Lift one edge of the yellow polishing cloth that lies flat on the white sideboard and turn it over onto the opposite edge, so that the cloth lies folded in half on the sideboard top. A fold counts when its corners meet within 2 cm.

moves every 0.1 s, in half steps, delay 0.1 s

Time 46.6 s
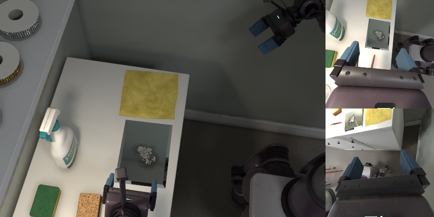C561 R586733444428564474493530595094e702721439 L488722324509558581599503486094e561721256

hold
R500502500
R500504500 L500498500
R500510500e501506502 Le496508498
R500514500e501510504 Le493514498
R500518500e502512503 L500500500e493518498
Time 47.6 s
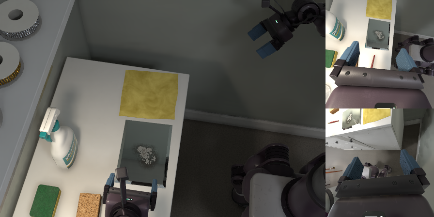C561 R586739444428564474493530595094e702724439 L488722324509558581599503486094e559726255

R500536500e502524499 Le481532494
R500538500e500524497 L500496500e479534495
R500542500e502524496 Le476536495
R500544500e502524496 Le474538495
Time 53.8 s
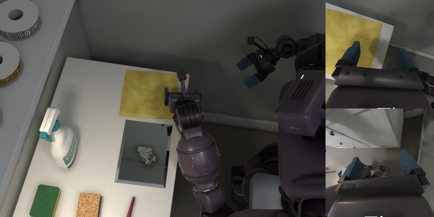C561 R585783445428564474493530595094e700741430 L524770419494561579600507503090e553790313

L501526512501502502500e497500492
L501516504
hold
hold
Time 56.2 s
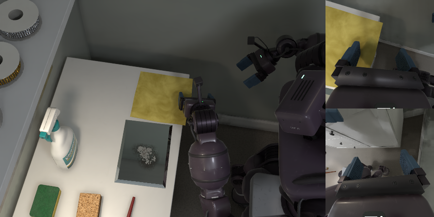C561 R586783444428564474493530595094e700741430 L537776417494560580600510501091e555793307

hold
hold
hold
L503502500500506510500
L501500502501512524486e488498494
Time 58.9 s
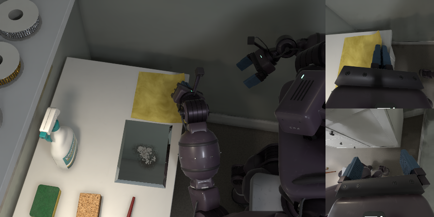C561 R586783445428564474493530595094e700741430 L526772426486554583589544486002e547787312

hold
hold
L504500499
L509498498
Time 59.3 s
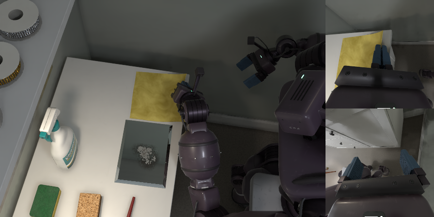C561 R586783445428564474493530595094e700741430 L526772426486554583589544486002e547787312

L512498499
L512498499
L510500497
L510498497
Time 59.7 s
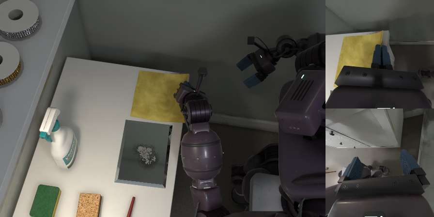C561 R586783445428564474493530595094e700741430 L529771425486554583589544486002e548788312

hold
hold
hold
hold
L482478506494498489500e479482518
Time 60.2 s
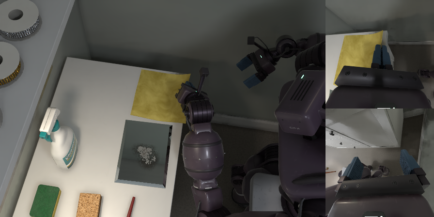C561 R586783445428564474493530595094e700741430 L530771425486554583589544486002e549788312

L467456509486496478500e468466544
L473448507481496471500e481464559
L490456503479496468500
L491464504479496468500
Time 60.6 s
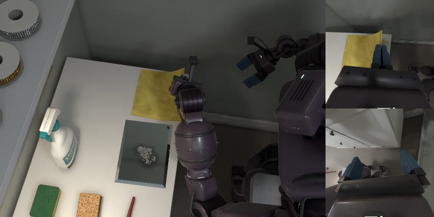C561 R586783445428564474493530595094e700741430 L525762426494564577595527485002e545783320

L483472507477498469500
L474480509477498469500
L466486508479500468500
L460496510479500468500
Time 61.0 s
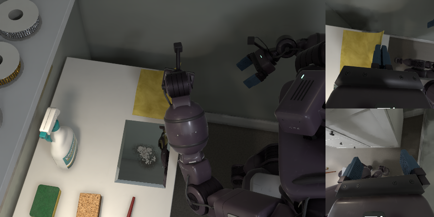C561 R586783445428564474493530595094e700741430 L521757428510575565599502484002e541774331

L456500510483500467500
L452500508495500466500
L444502504505498466500
L439508505512496466500
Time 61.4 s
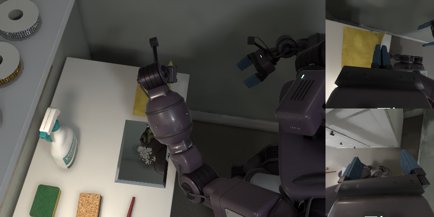C561 R586783445428564474493530595094e700741430 L511757430529575559596475484002e536766337

L438516506513494468500
L439528508515494469500
L443540510515494474500
L452548513514494489500
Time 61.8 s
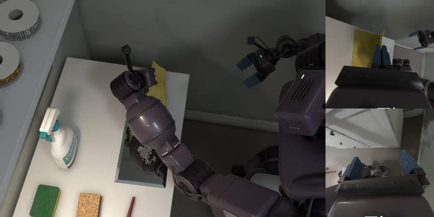C561 R586783445428564474493530595094e700741430 L498761431544560567588455484002e533761339

L462546513512494506500
L472538513511496519500
L479530513509498523500
L489516508505500516500
